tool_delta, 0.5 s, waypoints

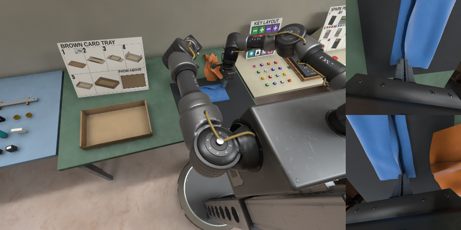R 358 797 663, 7 96 -27, -17 28 95, 2. L 99 798 618, 8 95 -30, 16 -31 -94, 2. Base. Camera 1606, 4 88 48, 100 -4 0

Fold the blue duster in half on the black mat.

R500504501501499498515 L500496499501500500515 B500500500
